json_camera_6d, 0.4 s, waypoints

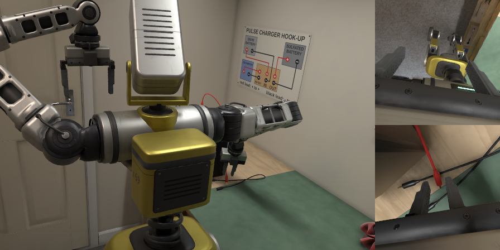R 190 221 1434, -15 84 52, 99 14 7, 28. L -277 -98 869, -7 93 35, 89 -10 45, 110. Base. Camera 754, 7 -93 -35
{"right": {"position": [0.190, 0.221, 1.434], "rotation": [0.015, -0.524, 0.851, 0.988, 0.140, 0.069], "gripper": 0.028}, "left": {"position": [-0.277, -0.098, 0.869], "rotation": [-0.451, -0.348, 0.822, 0.889, -0.100, 0.446], "gripper": 0.110}, "base": [0.000, 0.000, 0.000]}

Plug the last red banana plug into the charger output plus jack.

{"right": {"position": [0.184, 0.251, 1.452], "rotation": [0.015, -0.525, 0.851, 0.988, 0.140, 0.068], "gripper": 0.028}, "left": {"position": [-0.277, -0.098, 0.869], "rotation": [-0.451, -0.348, 0.822, 0.889, -0.099, 0.446], "gripper": 0.110}, "base": [0.000, 0.000, 0.000]}
